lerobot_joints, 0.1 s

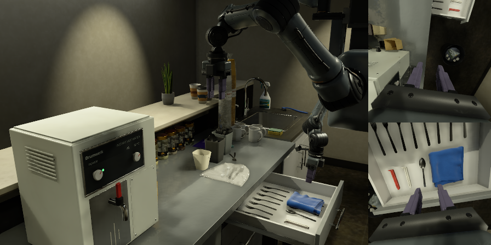R joints 57 60 -118 128 -43 -50 -39, 204 -251 940, 10 0 -99, 0 -100 0, 40. L joints 153 39 -135 106 -80 44 -131, 443 289 1432, 0 0 -100, -100 6 0, 36. Torso joints 631. Base. Camera -126 1341 1667, 54 -80 -27, -83 -56 -2
{"right_j1.pos": 57.4, "right_j2.pos": 59.9, "right_j3.pos": -118.3, "right_j4.pos": 128.4, "right_j5.pos": -43.3, "right_j6.pos": -50.3, "right_j7.pos": -38.9, "right_grip.pos": 43, "left_j1.pos": 153.1, "left_j2.pos": 39.0, "left_j3.pos": -135.2, "left_j4.pos": 106.4, "left_j5.pos": -80.1, "left_j6.pos": 43.6, "left_j7.pos": -131.3, "left_grip.pos": 38, "t1.pos": 631.1, "forward.pos": 0.0, "left.pos": 0.0, "turn_left.pos": 0.0}

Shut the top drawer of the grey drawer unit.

{"right_j1.pos": 55.3, "right_j2.pos": 61.0, "right_j3.pos": -119.8, "right_j4.pos": 129.5, "right_j5.pos": -38.1, "right_j6.pos": -53.5, "right_j7.pos": -43.0, "right_grip.pos": 35, "left_j1.pos": 153.1, "left_j2.pos": 39.0, "left_j3.pos": -135.2, "left_j4.pos": 106.4, "left_j5.pos": -80.1, "left_j6.pos": 43.6, "left_j7.pos": -131.4, "left_grip.pos": 38, "t1.pos": 631.1, "forward.pos": 0.0, "left.pos": 0.0, "turn_left.pos": 0.0}
